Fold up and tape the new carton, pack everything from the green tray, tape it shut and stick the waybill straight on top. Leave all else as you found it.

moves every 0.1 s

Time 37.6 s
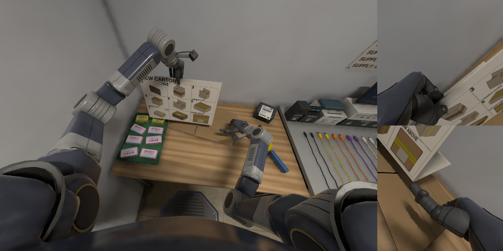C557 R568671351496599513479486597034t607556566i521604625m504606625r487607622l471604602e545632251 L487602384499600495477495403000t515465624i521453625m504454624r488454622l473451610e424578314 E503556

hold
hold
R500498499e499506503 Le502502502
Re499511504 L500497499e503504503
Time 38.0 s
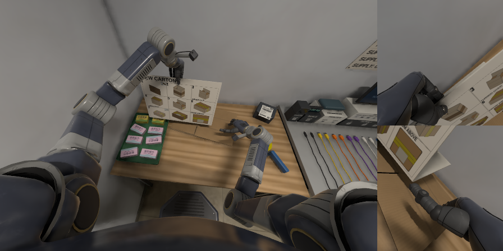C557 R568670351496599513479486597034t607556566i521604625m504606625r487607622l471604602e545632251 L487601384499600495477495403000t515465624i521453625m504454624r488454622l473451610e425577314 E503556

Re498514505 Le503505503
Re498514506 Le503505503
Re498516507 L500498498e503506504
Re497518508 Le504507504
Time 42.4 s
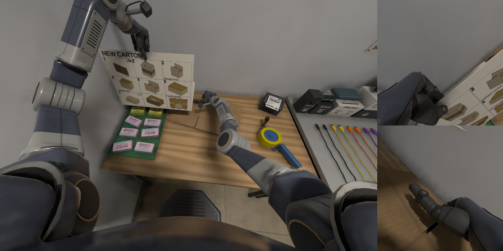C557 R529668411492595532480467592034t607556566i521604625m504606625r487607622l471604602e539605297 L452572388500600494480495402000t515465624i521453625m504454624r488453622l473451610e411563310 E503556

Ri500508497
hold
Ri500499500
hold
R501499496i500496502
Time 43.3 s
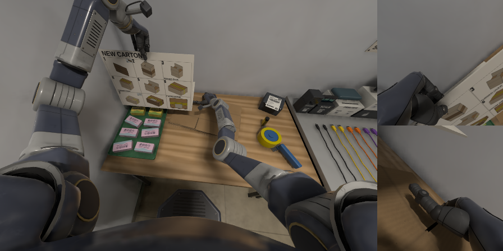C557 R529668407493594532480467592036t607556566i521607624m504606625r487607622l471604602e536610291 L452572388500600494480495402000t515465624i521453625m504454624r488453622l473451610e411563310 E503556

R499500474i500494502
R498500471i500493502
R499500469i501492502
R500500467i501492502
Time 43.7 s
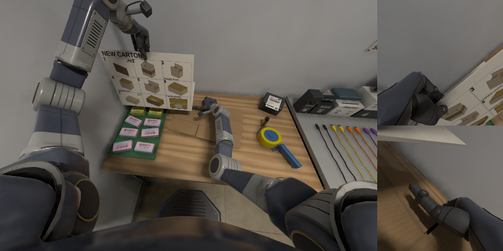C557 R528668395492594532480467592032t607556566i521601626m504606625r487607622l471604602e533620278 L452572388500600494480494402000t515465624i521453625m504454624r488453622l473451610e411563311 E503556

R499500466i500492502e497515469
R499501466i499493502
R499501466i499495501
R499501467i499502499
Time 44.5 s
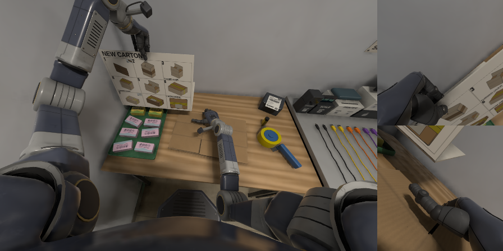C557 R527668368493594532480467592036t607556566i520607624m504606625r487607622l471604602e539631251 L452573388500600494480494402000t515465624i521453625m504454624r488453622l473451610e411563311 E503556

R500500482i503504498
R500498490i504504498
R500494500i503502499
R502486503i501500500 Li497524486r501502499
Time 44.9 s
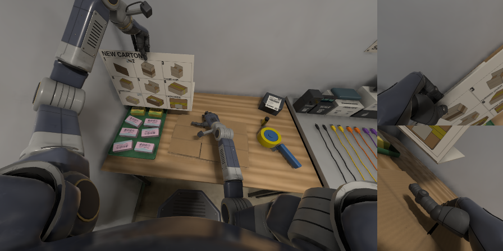C557 R527667364492594532480467592036t607556566i523607624m504606625r487607622l471604602e541632247 L452573388500600494480495402000t515465624i521453625m504454624r488453622l473451610e411563311 E503556

R505474501i499500500
R505474498i498500500
R503487498
hold
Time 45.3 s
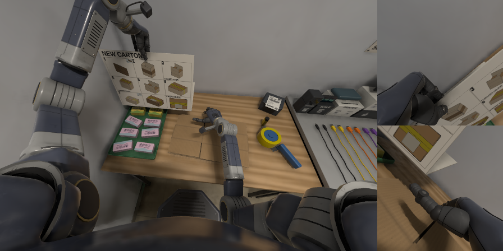C557 R528659365492595532480467592035t607556566i522605624m504606625r487607622l471604602e541632248 L452573388500600494480495402000t515465624i521453625m504454624r488454622l473451610e411563311 E503556

R501499499
hold
hold
hold
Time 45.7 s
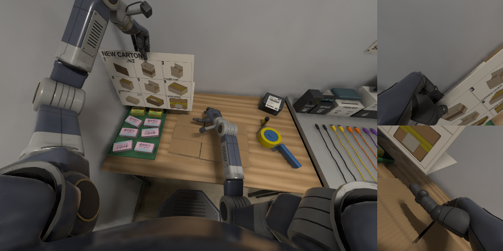C557 R528659364492595532480467592035t607556566i522605624m504606625r487607622l471604602e541632248 L452573388500600494480495402000t515465624i521453625m504454624r488454622l473451610e411563311 E503556

hold
R500500500
hold
hold
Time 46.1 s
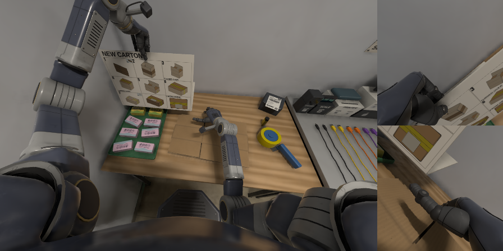C557 R528659365492595532480467592035t607556566i522605624m504606625r487607622l471604602e540632248 L452573388500600494480495402000t515465624i521453625m504454624r488454622l473451610e411563311 E503556

hold
R513490498501498502500 L502499496
R527481497501496505500 L502501495
R542477495500494509500e498498515 L502502494
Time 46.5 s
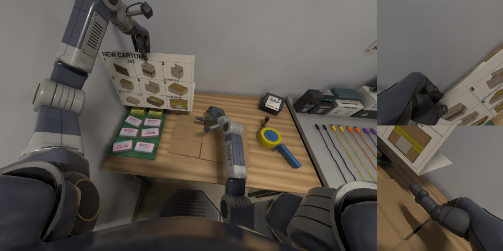C557 R534655364488594532478466592035t607556566i522605624m504606625r487607622l471604602e542632249 L453573387500600495480495402000t515465624i521453625m504454624r488454622l473451610e411563310 E503556

R553478493500493511500 L503502493
R558482489500492511500 L503502492500499500500
R559486485499492510500 L502502492
R556487482498494506500 L503502492
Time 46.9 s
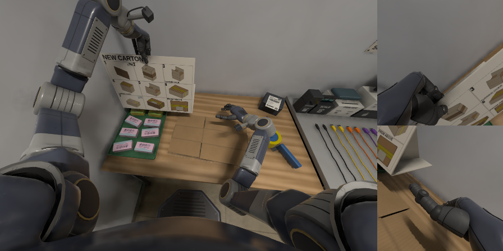C557 R557647360470591529473463589035t607556566i522605624m504606625r487607622l471604602e542630261 L453575384500600495481495402000t515464624i521453625m504454624r488454622l473451610e410565309 E503556

R554486479497496502500 L504502491
R552486475496498498500 L504502490
R550487471495501493500e515492520 L503502490
R548490469494504488500 L502501491500499500500
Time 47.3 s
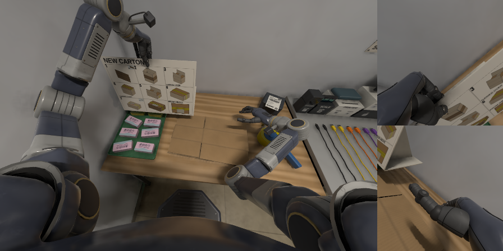C557 R580641350472593524470468590035t607556566i522606624m504606625r487607622l471604602e549626272 L455576381500600495481495402000t515464624i521453625m504454624r488454622l473451610e408568308 E503556

R545493470493505485500 L502501493
R538497475494505486500 L502501494
R529500481495505489500 L502501495
R516501490497503494500
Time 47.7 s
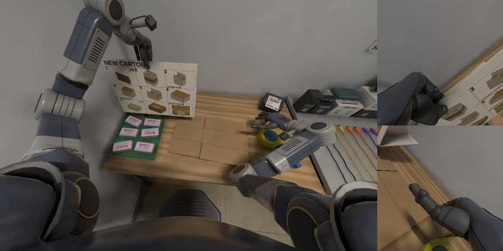C557 R598640339492598517472481594035t607556566i522606624m504606625r487607622l471604602e553626272 L456578379500600495482495402000t515464624i521453625m504454624r488454622l473451610e408569308 E503556

R505500497
R500499499500501499500
hold
hold
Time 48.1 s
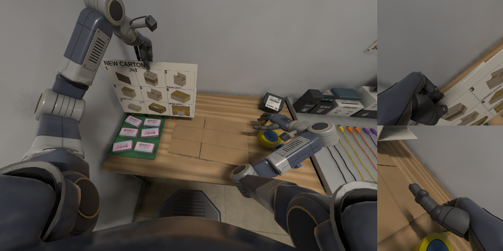C557 R600640339495598517473483595035t607556566i522606624m504606625r487607622l471604602e553626272 L456578379500600494482495402000t515464624i521453625m504454624r488454622l473451610e408569308 E503556

R500500499
hold
hold
R500500499
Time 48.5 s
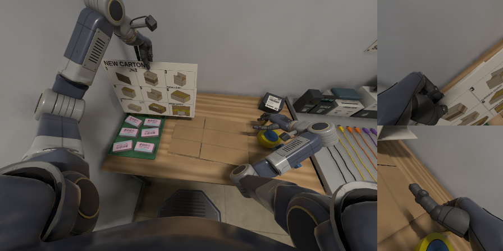C557 R600640339495598516473483595035t607556566i522606624m504606625r487607622l471604602e553626272 L456578379500600494482495402000t515464624i521453625m504454624r488454622l473451610e408569308 E503556

L499498499
R500500499
hold
L500499498
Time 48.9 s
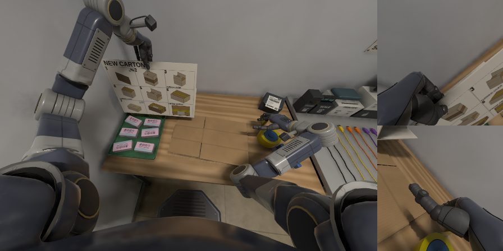C557 R600640339495598517473483595035t607556566i522606624m504606625r487607622l471604602e553626272 L456578379500600494482495402000t515464624i521453625m504454624r488454622l473451610e408569308 E503556

Rt501501499i500503499l501499501
Rt495509502i501512494m500508499r500503499l501500501
Rt480528505i503527484m500522495r499512495l499504498
Rt460541507i505532477m500535486r497527486l495507495
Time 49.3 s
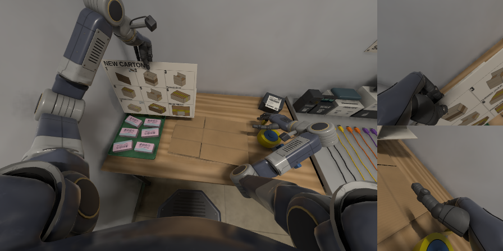C557 R600640339495598516473483595035t602566568i522616620m504616624r487611620l471604602e553626272 L455578379500600494482495402000t515464624i521453625m504454624r488454622l473451610e408569308 E503556

Rt454538506i504526479m500532484r496531480l491515488 Lt505463481r500502499
Rt466524501i502512488m500524483r497521485l491515487
Rt483509502i501506494m500513489r498510491
Rt493502502i501506493r499505494
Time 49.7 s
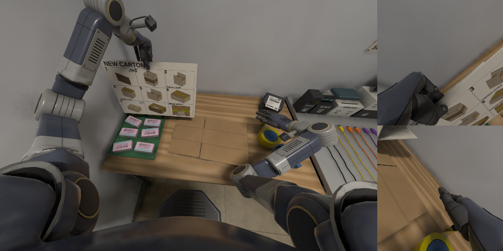C557 R600640339495598516473483595026t559603573i526638603m504651605r483641602l461620590e553626272 L455578379500600494482495402000t515464624i521453625m504454624r488454622l473451610e408569308 E503556

Rt497500502l499502497
Rt498501500l499502497 B500499496
B499494484
Ri500500499 B499488467
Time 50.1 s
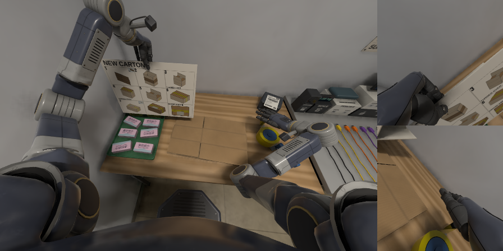C557 R600640339495599516473483595028t556604574i526641600m504653602r483644597l461620589e555626272 L456578379501600494482495402000t515464624i521452625m504454624r488454622l473451610e409569308 E503556

L505497498501500501500 B498483452
Rt501500500 B497479441
Ri500504495 B497477435
B497477435
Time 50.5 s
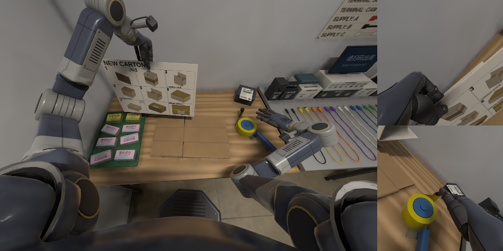C557 R600641338495599516473483595027t557604574i526639603m504653602r483644597l461620589e553626272 L456578379500600495482495402000t515464624i521453625m504454624r488454622l473451610e408569308 E503556

B497479440
Rt499500500 B497482450
Ri501503496 B498487463
B499493480
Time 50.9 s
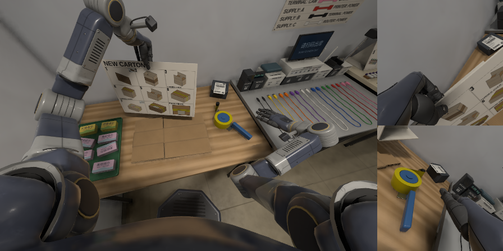C557 R599641339494598517473482595028t556604574i526640601m504653602r483644597l460620588e552626272 L455577379499600495482495402000t515464624i521453625m504454624r488454622l473451610e407569308 E503556

hold
hold
hold
hold
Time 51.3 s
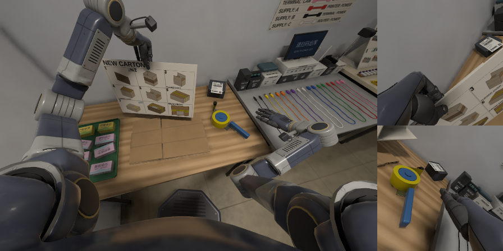C557 R600640339495598517473483595028t556604574i527640601m504653602r483644597l460620588e554626272 L456578379500600495482495402000t515464624i521452625m504454624r488454622l473451610e408569308 E503556

hold
L499499501500498500500
L494501505500495500500
L492503508500494500500
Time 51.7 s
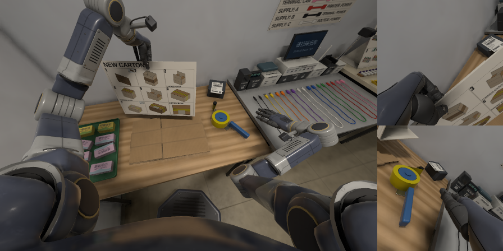C557 R600640339495598517473483595028t556604574i527640601m504653602r483644597l460621588e553626272 L454578380500600495486495401000t515464624i521453625m504454624r488454622l473451610e407569308 E503556

L492504509500495500500
L491505511501494500500
L491508512501492500500
L489511514500492500500
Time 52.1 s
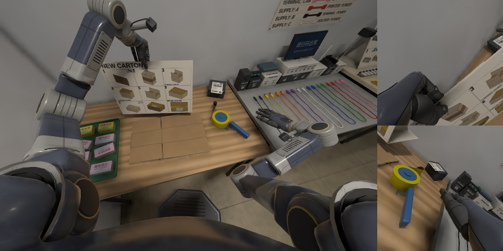C557 R600640339495598517473483595028t556604574i527640601m504653602r483644597l460621588e553626272 L450581385501600495496495400000t515464624i521453625m504454624r488454622l473451610e409570308 E503556

L488513514500492500500
L489513513500492501500
L491512511501492501500
L493511509501494500500
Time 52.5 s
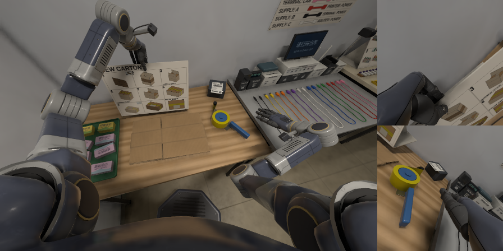C557 R600640339495598516473483595028t556604574i527640601m504653602r483644597l460621588e553626272 L446588392501600495508495400000t515464624i521453625m504454624r488454622l473451610e410571309 E503556

L494509507500496500500
L495508505500496500500
L495508504501496500500
L497509502
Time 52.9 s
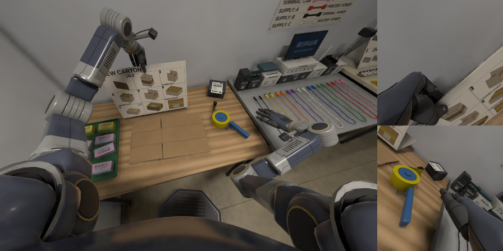C557 R600640339495598517473483595028t556604574i527640601m504653602r483644597l460621588e553626272 L443592395501600495514495401000t516464624i521452625m504454624r488454622l473451610e411573309 E503556

L499509499
L500507499
L500505501e501499501
L498504507e503496503
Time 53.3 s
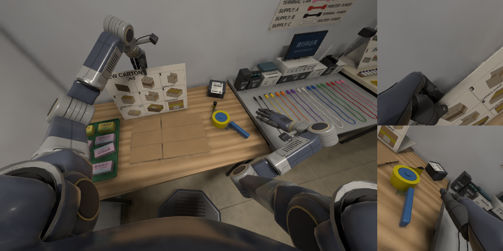C557 R600640339495598517473483595028t556604574i527640601m504653602r483644597l460621588e553626272 L443597396501600495515495401000t515464624i521453625m504454624r488454622l473451610e411575308 E503556

L495503514501500500500t503463481m501512492r500501499
L493506521502500501500
Ri500503496l500502497 L492508526503499501500
L492510527503500501500
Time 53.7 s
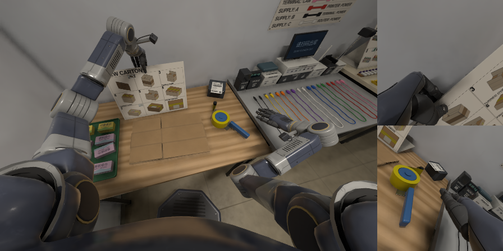C557 R600640339495598517473483595028t556604574i527641601m504653602r483644597l460621588e553626272 L440599405501600497515497401000t515464624i521452625m504453624r487453622l473451610e415573311 E503556

L492511526503500501500
L493511521503500501500l500502499
L494509516504500501500
L495508511
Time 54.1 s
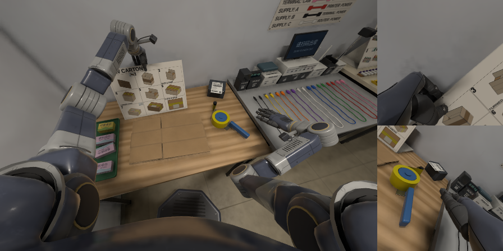C557 R600640339495598517473483595028t556604574i526641601m504653602r483644597l461621588e553626272 L437603415501600499515499401000t515465624i521451625m504453624r487453622l472450610e421570315 E503556

L496507508503500502500
L497505504503500502500i496527485l502503499
hold
hold
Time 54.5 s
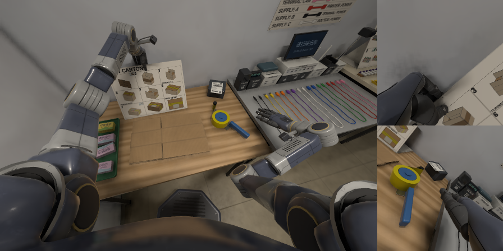C557 R600640339495598517473483595028t556604574i526641601m504653602r483644597l461621588e553626272 L437604417500600499515499401000t516465624i522450625m505453624r487453622l473450610e424569316 E503556

L499503499t501471488i497521490m501509494l501502499
Lt500489497i499508497m500503498r500501500l500501500
Lt500501500i499500500m500499500r500499500l500499500
Lt500502500i500499500m501498500r500498500l500498500
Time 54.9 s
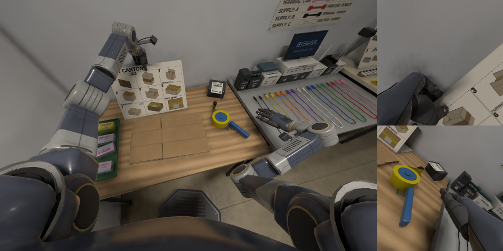C557 R600640339495598517473483595028t556604574i526641601m504653602r483644597l461621588e553626272 L437604417500600500515500401003t516467624i521446627m504452625r487452622l472448610e424569316 E503556

L499503499t500503500i500497500m501497500r500496500l500498500
Lt500503500i500498499m500496500r500495500l501500499
Lt500510500i500486499m501486500r500486500l499479499
Lt499517500i499480499m500482501r500477500l501473498
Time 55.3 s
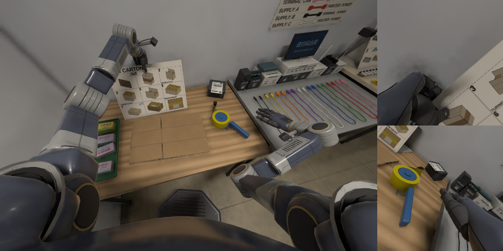C557 R600640339495598517473483595028t556604574i526641601m504653602r483644597l461621588e553626272 L436605417499600502515502401018t516474624i522439626m504443624r487442622l472437610e423570315 E503556

Lt499512500m500480501l501474497
Lt500504500l501490499
Li500498500m500493500r500495499l499500500
Lt500498500l499504501
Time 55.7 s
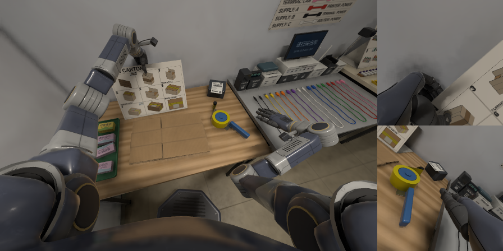C557 R600640339495598517473483595028t556604574i526641600m504653602r483644597l461621588e553626272 L436605417499600502515502401040t515481624i521426625m504426625r487426622l473421609e423570315 E503556

Lm500499500
L500498499
L499496500
L499489499
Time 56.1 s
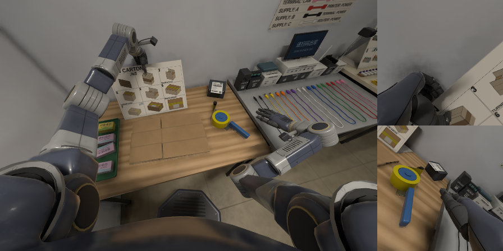C557 R600640339495598517473483595028t556604574i526641600m504653602r483644597l461621587e553626272 L436604418499600502515502401040t515481624i521426625m504426625r487425621l472423609e423570315 E503556

L500481497
L500474495
L500472494
L500481495
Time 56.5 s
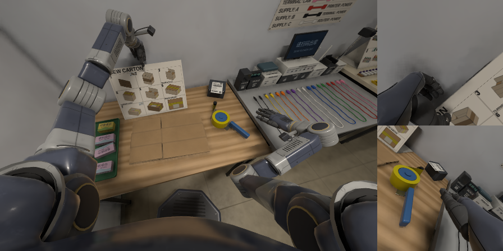C557 R600640339495598517473483595028t556604574i526641600m504653602r483644597l461621587e553626272 L436593416499600502515502401040t515481624i521426625m504426625r487425621l472423609e422566316 E503556

hold
hold
hold
L513501490498503498500e498501499
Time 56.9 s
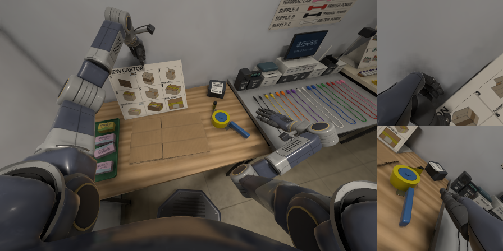C557 R600640339495598516473483595028t556604574i526641600m504653602r483644597l461622587e553626272 L437593416500600501515501401040t515481624i521426625m504426625r487425621l472423609e422565316 E503556

L527503481497506497500e496507498
Rl499503497 L539506477496508495500e499511498
L547511476495510494500
L552516479495512493500
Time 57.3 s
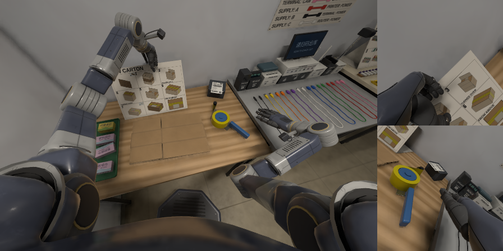C557 R600640339495598517473483595028t556604574i526641600m504653602r483644597l460624584e553626272 L456597406507600495501495400040t515481624i521426625m504426625r487425621l472423609e421570315 E503556

L553519484496513493500
Rl500499501 L553523488497513494500
L552526489498513494500
L550527488499513495500e518515500
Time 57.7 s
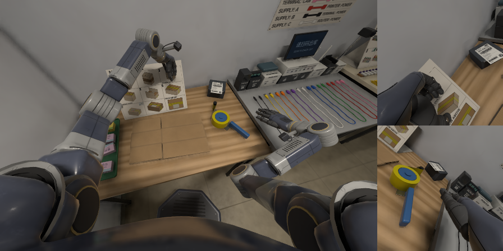C557 R600640339495598516473483595028t556604574i526641600m504653602r483644597l460623585e553626272 L479608401514598489480491402040t515481624i521426625m504426625r487425621l472423609e429578316 E503556

L549527486501512496500e516515499
L549527483502511496500
L550526478503511497500
L550524475505510499500
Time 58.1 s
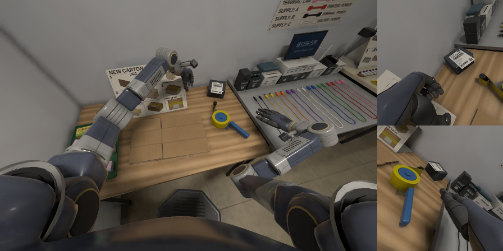C557 R600640339495598517473483595028t556604574i526641600m504653602r483644597l460623585e553626272 L501620394516598489463496407040t515481624i521426625m504426625r487425621l472423609e436586314 E503556

L550522473505508500500
L550519471505507501500e516512496
L550516470506507502500e518508498
Ri500500499 L551515470505505504500e525505499
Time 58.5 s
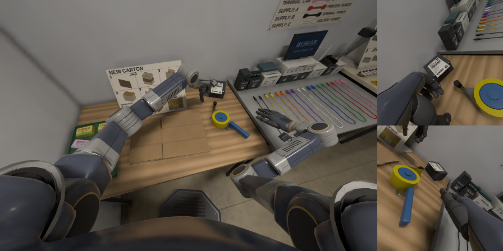C557 R600641339495598517473483595028t556604574i526641600m504653602r483644597l460623585e553626272 L524629382513599496453502412040t515481624i521426625m504426625r487425621l472423609e443592313 E503556

L552516470504504505500e532502499
Ri500500499 L552519470504503506500e537500498
Ri501504495 L548522471503501506500e540498497
L538522477501500505500
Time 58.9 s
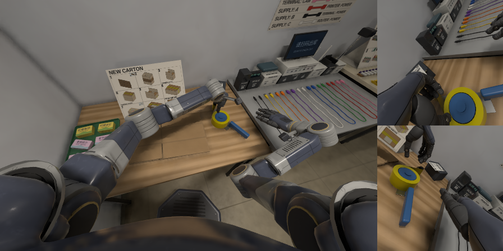C557 R599641339495598517473483595027t556604574i526639602m504653602r483644597l460623585e553626272 L546638370503600500450501413040t515481624i521426625m504426625r487425621l472423609e458592312 E503556

L527520484501499504500
L514513491
L503504496500500501500
Ri500503496
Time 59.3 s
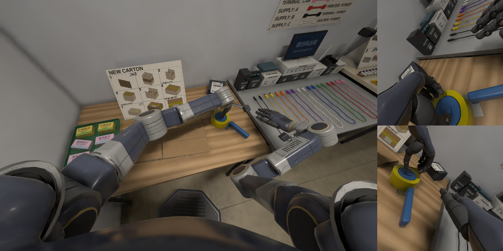C557 R599641339495598517473483595028t556604574i527640601m504653602r483644597l460623585e553626272 L551643367500600500451500413040t515481624i521426625m504426625r487425621l472423609e466592310 E503556

hold
hold
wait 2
L498499500
hold
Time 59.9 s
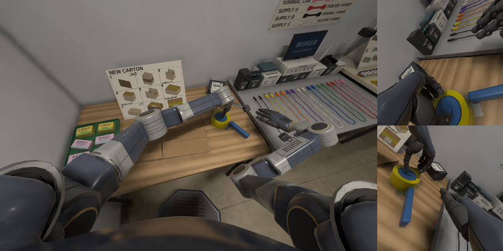C557 R599641339495598517473483595028t556604574i526640601m504653602r483644597l460623585e553626272 L551643367500600500451500413040t515481624i521426625m504426625r487425621l472423609e466592310 E503556

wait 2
Lt500502500i500497500m500499500
Lt500514501i500482499m500490500r500496501l500499500
Lt497533497i500466494m500472497r500481500l499490499
Lt498545488i500457487m500455488r500467495l498474493
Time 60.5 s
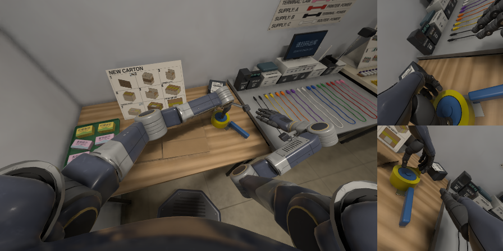C557 R599641339495598517473483595028t556604574i526640601m504653602r483644597l460623585e553626272 L551643367500600500451500413068t514495625i521409624m504415625r487419622l472421609e466592310 E503556

Lt499538485i500463484m500459486r501458488l497463484
Lt501525484i500476487m500474488r501464484l497465479
Lt502512490m500486491l500479484
Li500496497r500489493l501491491
